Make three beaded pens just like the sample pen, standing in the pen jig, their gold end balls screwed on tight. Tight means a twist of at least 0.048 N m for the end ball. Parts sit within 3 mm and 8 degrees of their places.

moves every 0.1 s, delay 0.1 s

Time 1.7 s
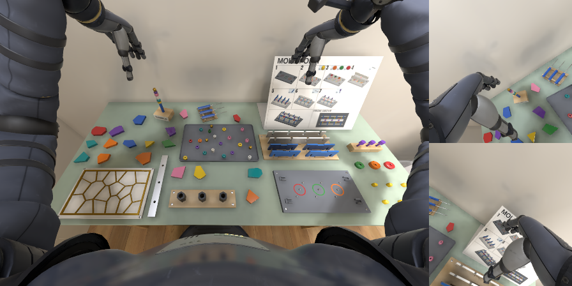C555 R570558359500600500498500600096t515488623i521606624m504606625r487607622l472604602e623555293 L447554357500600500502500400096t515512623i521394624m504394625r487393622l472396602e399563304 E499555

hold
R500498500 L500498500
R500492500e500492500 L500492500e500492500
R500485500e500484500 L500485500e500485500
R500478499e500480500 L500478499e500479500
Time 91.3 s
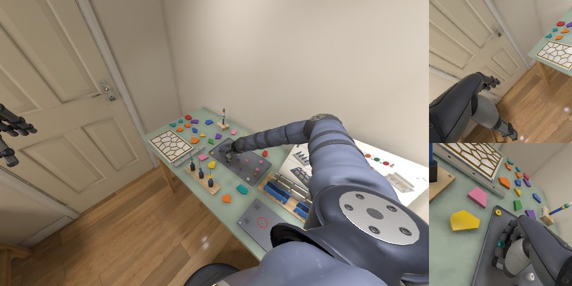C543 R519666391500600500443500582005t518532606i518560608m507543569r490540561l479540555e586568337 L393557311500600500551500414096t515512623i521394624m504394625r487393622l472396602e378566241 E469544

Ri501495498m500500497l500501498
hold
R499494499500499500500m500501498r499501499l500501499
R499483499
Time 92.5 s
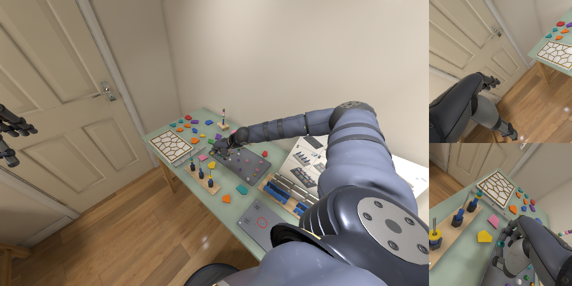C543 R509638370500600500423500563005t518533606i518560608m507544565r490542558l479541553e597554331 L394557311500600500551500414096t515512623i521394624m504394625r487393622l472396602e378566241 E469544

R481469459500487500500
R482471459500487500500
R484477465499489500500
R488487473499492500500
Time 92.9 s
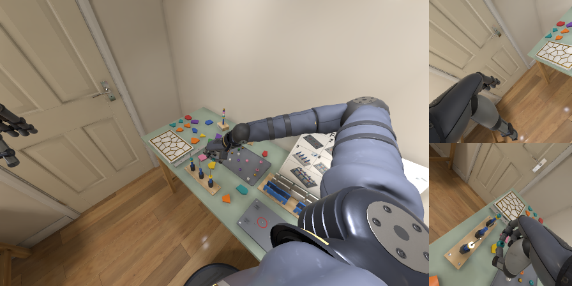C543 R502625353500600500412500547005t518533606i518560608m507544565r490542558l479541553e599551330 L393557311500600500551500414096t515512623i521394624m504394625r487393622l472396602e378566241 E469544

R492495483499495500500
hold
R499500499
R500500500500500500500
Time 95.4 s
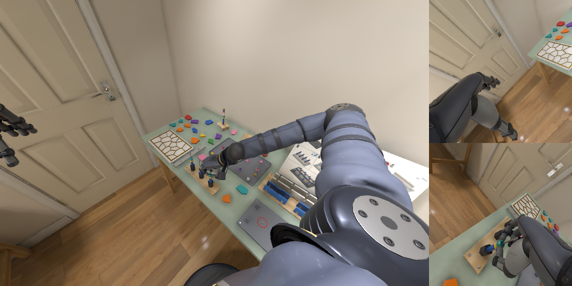C543 R499644347500600500409500542005t518532606i518561609m507544565r490542558l479541553e592558334 L393557311500600500551500414096t515512623i521394624m504394625r487393622l472396602e378566241 E469544

R501488500t500496501i500504499
R500475500t499494501i499506500m500500502r500500502l500500502
R500465500t499497500i499505500m500499505r500499504l500499504e508482495 Le500501500
R500461501m500500506r500500504
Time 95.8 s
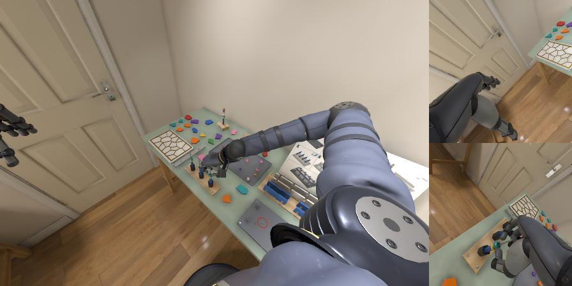C543 R499635347500600500409500542015t517526607i517567608m507544567r490541560l478540555e595554333 L393557311500600500551500414096t515512623i521394624m504394625r487393622l472396602e378566241 E469544

R501468509500503500500m500500506r500500503l500500503
R502479520500506500500r500500502l500500502
R502494533500509500500m500500503r500500502
R503506544500511499500r500500502l500500501
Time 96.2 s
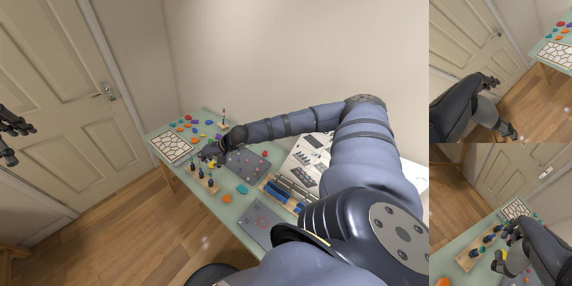C543 R500625355500600500413500549015t517526606i517568608m507544573r490541564l478540558e596550332 L393557311500600500551500414096t515512623i521394624m504394625r487393622l472396602e378566241 E469544

R504516547500511499500
R504521545500511500500r500499501l501500501e484503510
R503526542500512501500r500499501e482507511
R504530541501512500500e481510511
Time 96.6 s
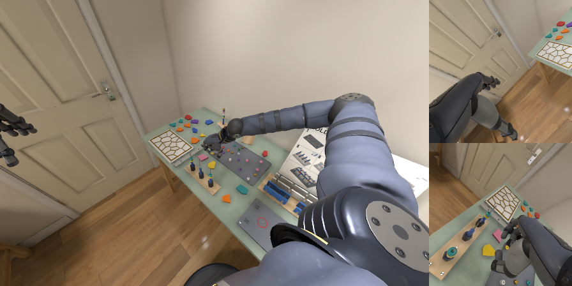C543 R502634374500600499423501563015t517526606i517568608m507544574r490540565l479540559e590552336 L394557311500600500551500414096t515512623i521394624m504394625r487393622l472396602e378566241 E469544

R504533539501512500500r500500501l500499501e480513511
R503534537501512500500
R503536534501511500500
R503536530501511500500
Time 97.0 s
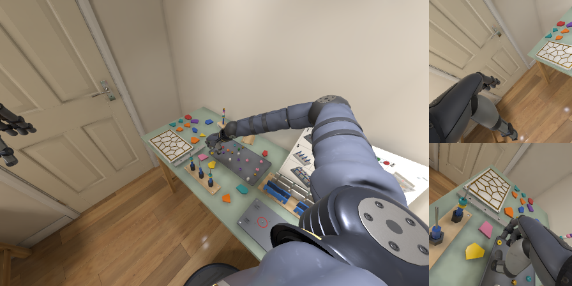C543 R503646389500600499433501574015t517526606i517568608m507544574r490540566l479539560e580558341 L393556311500600500551500414096t515512623i521394624m504394625r487393622l472396602e378565241 E469544

R502531522501509500500
R501523513501506500500
R500512506501503500500
R500504501
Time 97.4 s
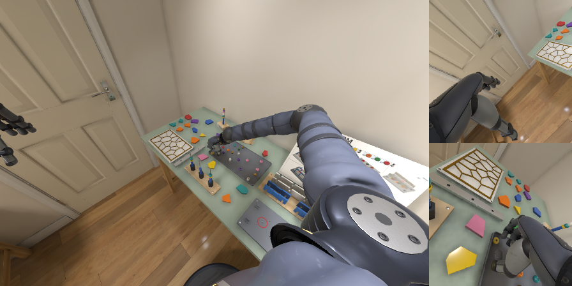C543 R504658397500600500442501582015t517526606i517568608m507544574r490540566l478539560e574564342 L394556311500600500551500414096t515512623i521394624m504394625r487393622l472396602e378565241 E469544

hold
hold
R501506500500494500500
R502511501500488501500
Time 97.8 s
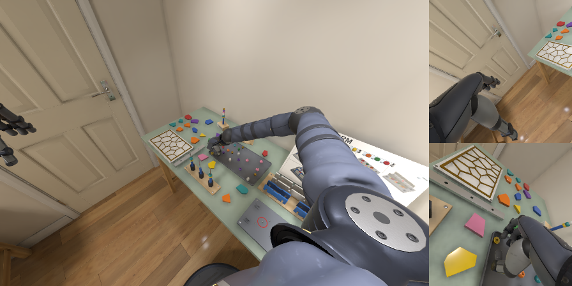C543 R504658397500600500441500581015t517526606i517568608m507544574r490540566l478539560e574565342 L393556311500600500551500414096t515512623i521394624m504394625r487393622l472396602e378565242 E469544

R502511502500488501500
R502509502500491500500e496502500
R501508501500495500500
R501507499
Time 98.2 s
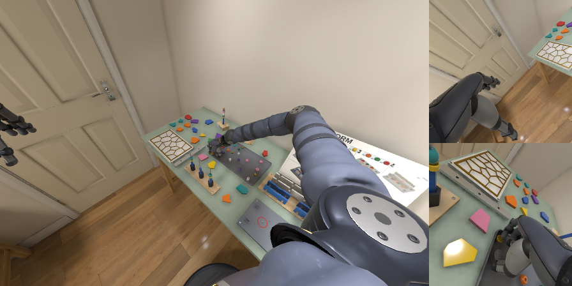C543 R505663397500600500430500571015t517526606i517568608m507544574r490540566l478539560e572566343 L394557311500600500551500414096t515512623i521394624m504394625r487393622l472396602e378566241 E469544

R500504499
hold
hold
hold
hold
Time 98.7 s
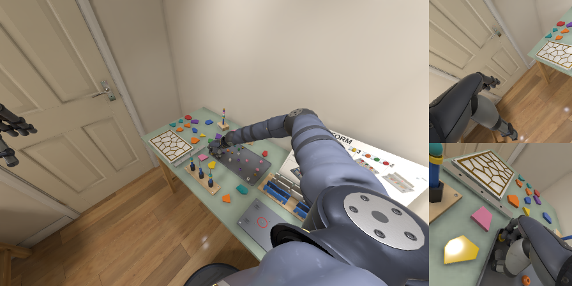C543 R505665398499600500429500571015t517526606i517568607m507544574r490540566l478539560e571567343 L393557311500600500551500414096t515512623i521394624m504394625r487393622l472396602e378566241 E469544

R501500500i500500501
R504500498
R508500496
R510501495
R510501494
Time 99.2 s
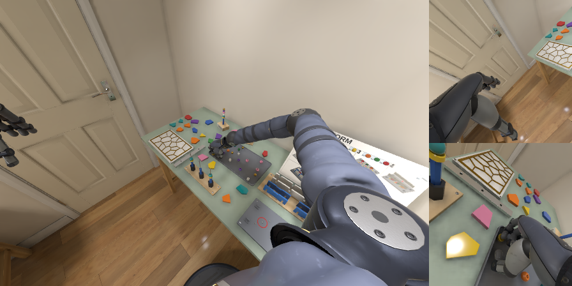C543 R508664396500600500429500571014t517527606i517568608m507544574r490540566l478539560e574566342 L393557311500600500551500414096t515512623i521394624m504394625r487393622l472396602e378566241 E469544

R510501494i500499500
R510501495
R509501495
R508500495i500501500
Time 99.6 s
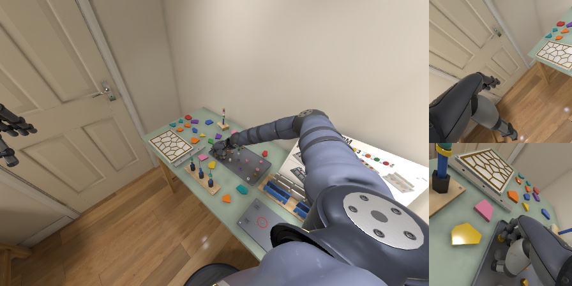C543 R511664394500600500429500571014t517527606i517567608m507544574r490540566l478539560e579566340 L393557311500600500551500414096t515512623i521394624m504394625r487393622l472396602e378566241 E469544

R505495497
R501491500500499500500
R496488504500494500500e498493502
R492489508500490500500e494497503
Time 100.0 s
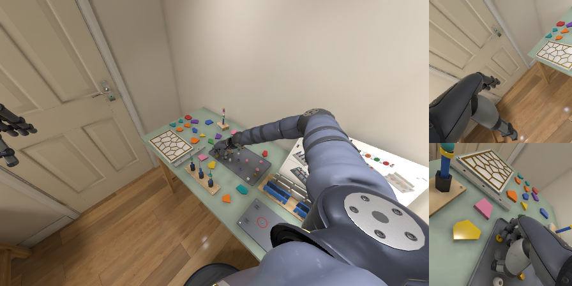C543 R512661394500600500427500568015t517527606i517568608m507544574r490540566l478539560e580564340 L393556311500600500551500414096t515512623i521394624m504394625r487393622l472396602e378566241 E469544

R491489510500489500500
R492491508500490500500
R496495504500494500500
hold
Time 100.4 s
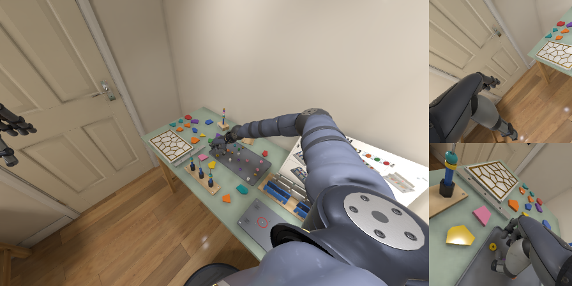C543 R509658397500600500418500558015t517527606i517568608m507544574r490540566l478539560e579566340 L393556311500600500551500414096t515512623i521394624m504394625r487393622l472396602e378566241 E469544

R500499500
hold
R499501500
R499507499500499500500
R499514498
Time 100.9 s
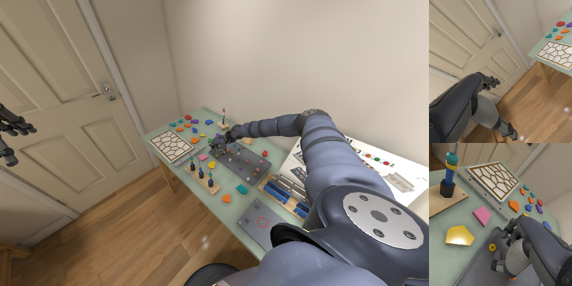C543 R509660397500600500418500557015t517527606i517568608m507544574r490540566l478539560e579567340 L394556311500600500551500414096t515512623i521394624m504394625r487393622l472396602e378566241 E469544

R500516499
R500513500
R500511500
R500510500
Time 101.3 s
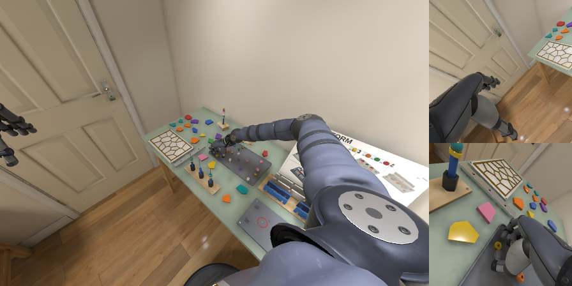C543 R509665397500600500418500557015t517527606i517568608m507544574r490540566l478539560e577571340 L393556311500600500551500414096t515512623i521394624m504394625r487393622l472396602e378566241 E469544

hold
R500502500
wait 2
Rt500504500i500496500
Rt501505500
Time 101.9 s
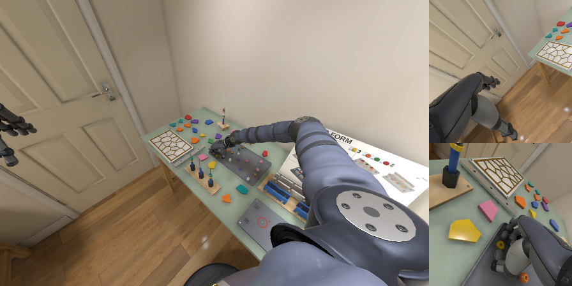C543 R508666397500600500418500557014t517527606i517568608m507544574r490540566l478539560e576572340 L393556311500600500551500414096t515512623i521394624m504394625r487393622l472396602e378566241 E469544

Ri501495500
Ri500495500
Rt500501500i501495500
Rt500502500i501495500
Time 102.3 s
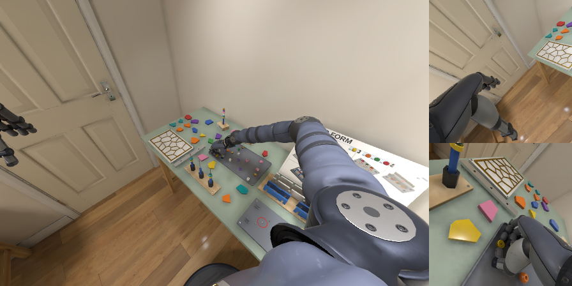C543 R508666397500600500418500557006t518531607i518561608m507544574r490540566l478539560e576572340 L393556311500600500551500414096t515512623i521394624m504394625r487393622l472396602e378566241 E469544

Rt500499499i500499499r500500499
Rt500502498i500498498m500500497r500500497l501500498
hold
Rt500504499i500497499m500500497r500500497l501500497
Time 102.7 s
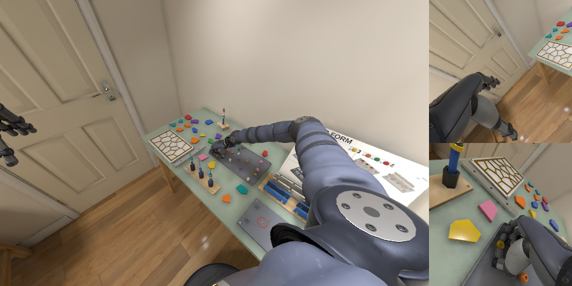C543 R509666397500600500418500557006t518532606i518560607m507544573r490540564l479539559e576572340 L393556311500600500551500414096t515512623i521394624m504394625r487393622l472396602e378566241 E469544

Rm500500497r500500497
Ri501496499m500500497r500500497l500500497
Rm500500497r500500497
Rm500500497r500500497l500501498
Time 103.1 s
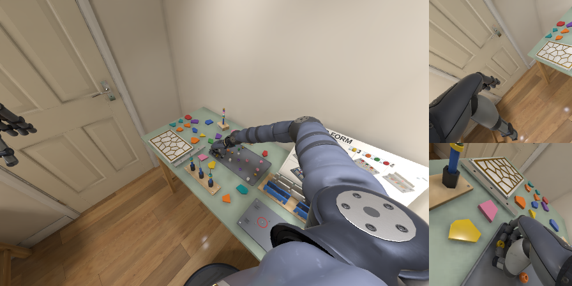C543 R508666397500600500418500557005t518532606i518560608m507544568r490540560l479539555e576572340 L393556311500600500551500414096t515512623i521394624m504394625r487393622l472396602e378566241 E469544

hold
Ri500495498m500500497r500501498l500501498
hold
R500498499
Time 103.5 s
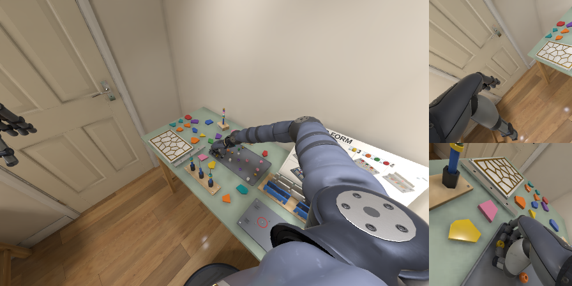C543 R508666397500600500418500557005t518532606i518560608m507544565r490541558l479540553e576572340 L393556311500600500551500414096t515512623i521394624m504394625r487393622l472396602e378566241 E469544

R500489499r499502499l500501499
R499478498500499500500e505482502
R494468490500498500500
R489462481500496500500
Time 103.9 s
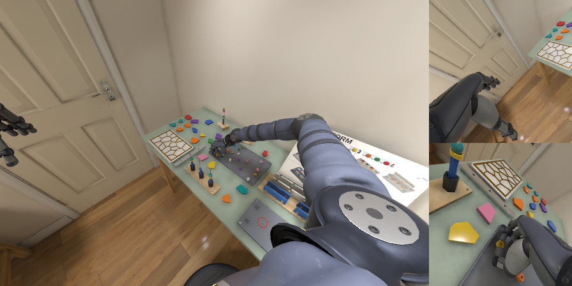C543 R508660396500600500417500556005t518532606i518560608m507544564r490542557l478541552e579565340 L393556311500600500551500414096t515512623i521394624m504394625r487393622l472396602e378566241 E469544

R484461473500496500500
R482462469500496500500
R480464466500496499500
R480466466499496499500
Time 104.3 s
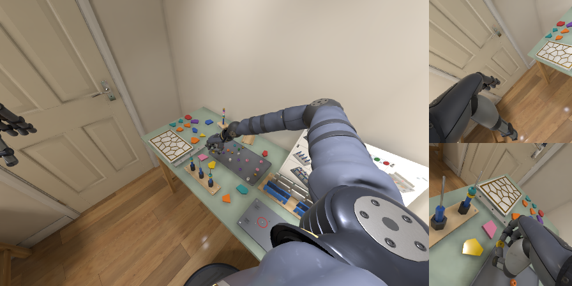C543 R500642383500600501414500551005t518532606i518560608m507544564r490543557l478541552e583554339 L393556311500600500551500414096t515512623i521394624m504394625r487393622l472396602e378566241 E469544

R479467465499495500500
R479467465499495500500e503485498
R479469465499496500500e498485500
R479472467500496500500
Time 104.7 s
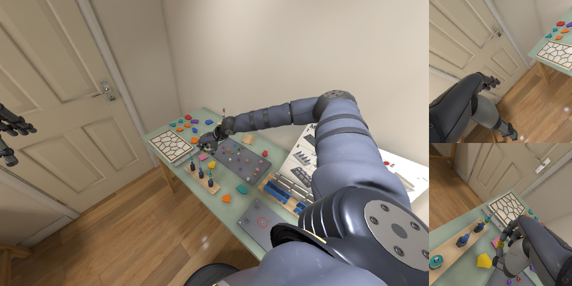C543 R492629370500600501411500545005t518532606i518560608m507544564r490543557l478541552e584548339 L393556311500600500551500414096t515512623i521394624m504394625r487393622l472396602e378565241 E469544

R483482473500497500500
R489491481499498500500
R494497490
R498499497500499500500
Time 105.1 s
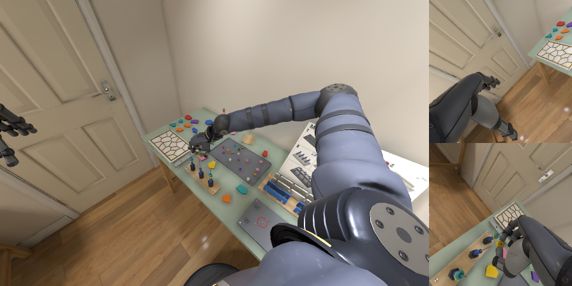C543 R486623359500600500409500542005t518532606i518560608m507544564r490543557l478541552e583547339 L394557311500600500551500414096t515512623i521394624m504394625r487393622l472396602e378566241 E469544

hold
hold
R501508500
R501515500
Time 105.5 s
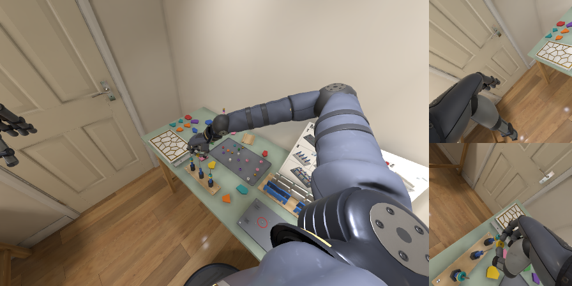C543 R486623359500600500409500542005t518532606i518560608m507544564r490543557l478541552e583547339 L393557311500600500551500414096t515512623i521394624m504394625r487393622l472396602e378566241 E469544

R501515500
R500512500
R500510500
R500511500
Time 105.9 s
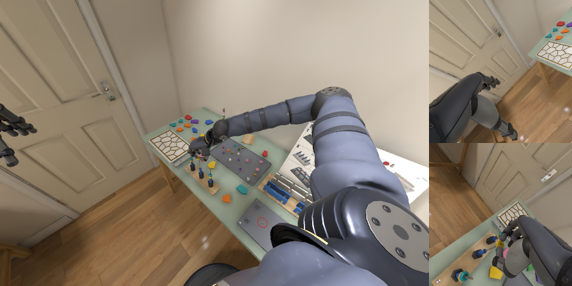C543 R486629359500600500409500541005t518532606i518560608m507544564r490543557l478541552e582550340 L393557311500600500551500414096t515512623i521394624m504394625r487393622l472396602e378566241 E469544

R501515500
R501520500e496508502
R501524500e493509503
R501526500
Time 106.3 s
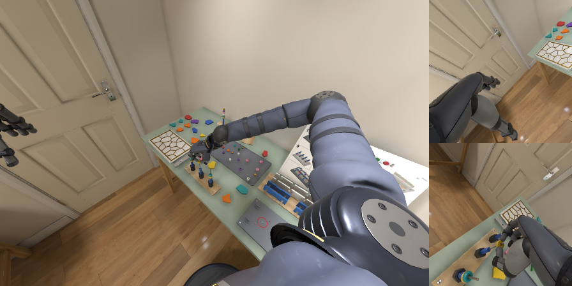C543 R486636359500600500409500542005t518532606i518560608m507544564r490543557l478541552e580553341 L393556311500600500551500414096t515512623i521394624m504394625r487393622l472396602e378566241 E469544

R501524500
R501520500
R501512500
hold
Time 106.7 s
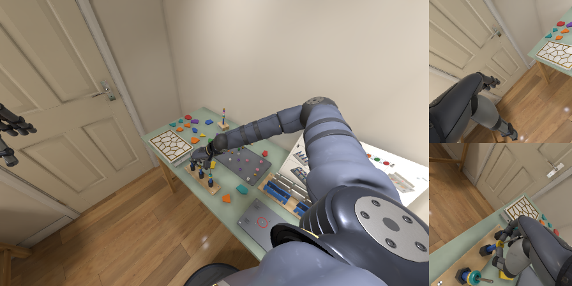C543 R487646359500600500409500542005t518532606i518560608m507544564r490543557l478541552e578558341 L393556311500600500551500414096t515512623i521394624m504394625r487393622l472396602e378566241 E469544

hold
Rt501502499i501496498
R500501500t500501500i500499500
Rt500499500i500501500
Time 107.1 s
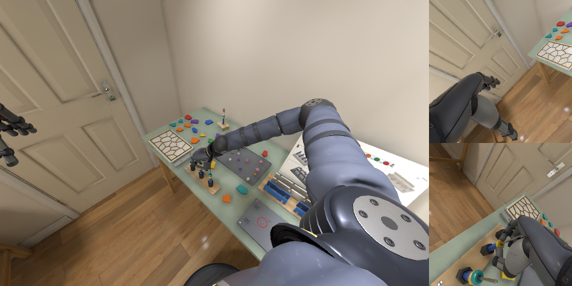C543 R487646359500600500409500542005t518532606i518560608m507544564r490543557l478541552e578558341 L394556311500600500551500414096t515512623i521394624m504394625r487393622l472396602e378566241 E469544

R500497500t500497500i500502500
R500485500t500496500i500503499
R500471500t499496500i499504500
R500462499i499504500m500500503r500499502l500499502
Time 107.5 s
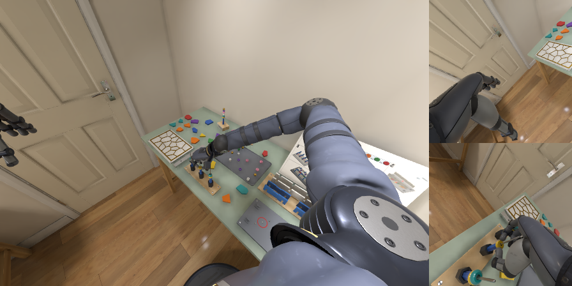C543 R487642359500600500409500542010t518529606i518563608m507544564r490543557l478541552e580555341 L393556311500600500551500414096t515512623i521394624m504394625r487393622l472396602e378566241 E469544

R501461500m500500506r500498504l501498503e508478496
R506474504m500500506r501497504l501498503e510483495
R514492510m499500506r500499506l501498503e513493494
R526509518l501499503
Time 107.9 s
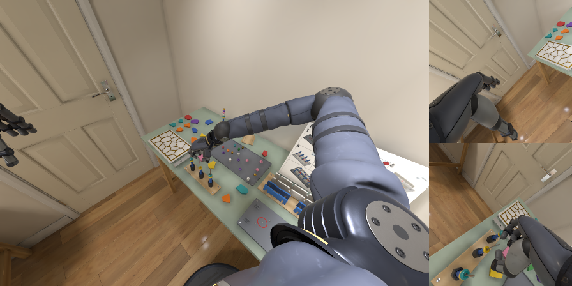C543 R490628361500600501409500542013t517527606i517566608m507544571r490540562l479539555e585548339 L393556311500600500551500414096t515512623i521394624m504394625r487393622l472396602e378565242 E469544

R535519525l500500502e522512490
R540526528m500500501r500500502l500500502
R541527528
R540528528r500500501l500500501
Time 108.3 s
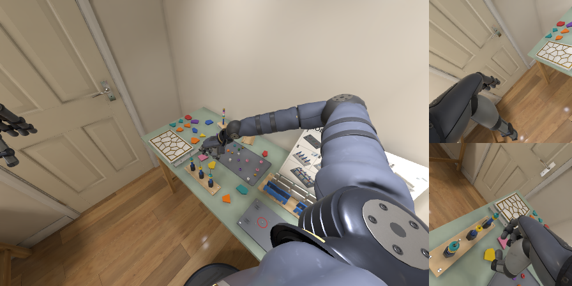C543 R503638371500600500409500542013t517527606i517566608m506543574r490540565l479538558e592554334 L393557311500600500551500414096t515512623i521394624m504394625r487393622l472396602e378566241 E469544

R539529528500500500500l500501501
R539530527
R537530525
R529526520
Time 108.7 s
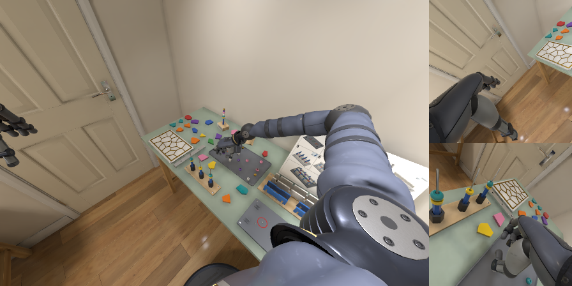C543 R520650382500600500409500542013t517527606i517566608m506543574r490540566l478539559e596561332 L393557311500600500551500414096t515512623i521394624m504394625r487393622l472396602e378566241 E469544

R518521513
R508512506
hold
hold
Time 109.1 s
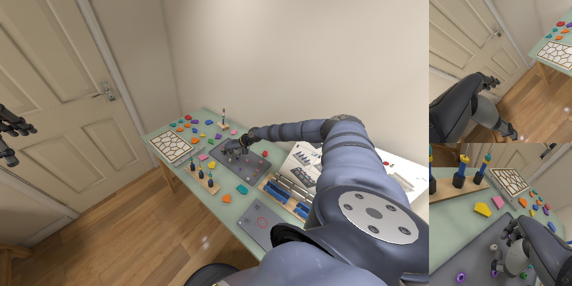C543 R527658387500600500409500542013t517527606i517566608m506543574r490540566l478539559e595566332 L393557311500600500551500414096t515512623i521394624m504394625r487393622l472396602e378566241 E469544

hold
hold
hold
R499507500
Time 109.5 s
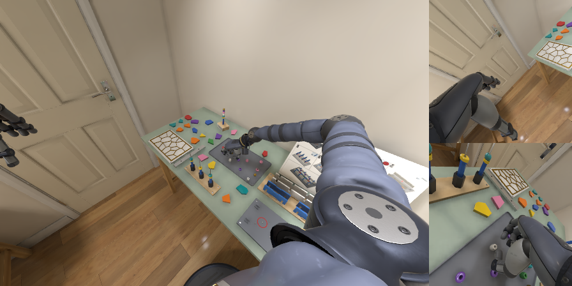C543 R527658387500600500409500542013t517527606i517566608m506543574r490540566l478539559e595565332 L393557311500600500551500414096t515512623i521394624m504394625r487393622l472396602e378566241 E469544

R499513500
R499515500
R500513501
R500512500
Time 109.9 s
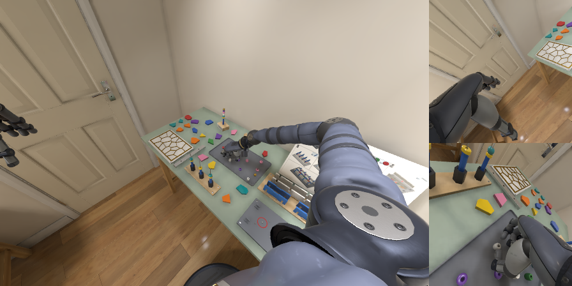C543 R527664387500600500409500542013t517527606i517566608m506543574r490540566l478539559e593569332 L393557311500600500551500414096t515512623i521394624m504394625r487393622l472396602e378566241 E469544

R500509500
R500505499
hold
hold
